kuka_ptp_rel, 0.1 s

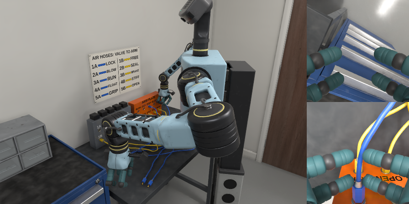R joints 34 102 -79 95 99 -46 -70, 271 -575 918, -1 0 -100, 50 86 0, 8, tips 19 -12 109, 19 13 109, -19 13 110, -19 -12 109. L joints 75 104 -91 136 81 -76 -57, 294 370 1030, 0 0 -100, -1 100 0, 33, tips 19 25 110, 19 -25 110, -19 -25 110, -19 25 109. Torso joints 831. Base. Camera 84 919 1549, 17 -91 -37, -99 -17 -2

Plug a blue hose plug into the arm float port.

R: GRIP(0.0)
R: SET_thumb({thumb_x 0.0, thumb_y 1.8, thumb_z 0.0})
R: SET_index({index_x 0.0, index_y -1.5, index_z 0.1})
R: SET_middle({middle_x 0.0, middle_y -0.1, middle_z 1.3})
R: SET_ring({ring_x 0.0, ring_y -2.6, ring_z 0.1})
L: GRIP(33.6)
